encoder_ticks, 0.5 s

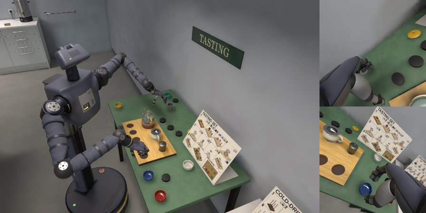R joints 56 40 -69 113 48 -64 30, 502 -67 174, 0 0 -100, 77 64 0, 44, tips 15 17 124, 24 76 125, 6 76 125, -10 40 66, -21 39 59. L joints 69 100 -96 120 38 -56 88, 386 526 161, 0 -1 -100, -72 -70 1, 88, tips 15 5 125, 21 -97 125, 4 -99 125, -13 -99 122, -27 -95 107. Torso joints 781. Base. Camera 994 -901 1186, -32 76 -56, 92 39 0
2684,2502,1258,3333,2594,1317,2386,44,15,17,124,24,76,125,6,76,125,-10,40,66,-21,39,59,2833,3182,952,3411,2479,1408,3046,88,15,5,125,21,-97,125,4,-99,125,-13,-99,122,-27,-95,107,781,0,0,2048

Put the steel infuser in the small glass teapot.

2684,2501,1258,3332,2594,1317,2386,44,15,17,124,24,76,125,6,76,125,-10,40,66,-21,39,59,2795,3126,956,3111,2624,1634,2809,82,15,2,124,22,-95,125,4,-96,126,-13,-96,122,-28,-97,106,781,0,0,2048
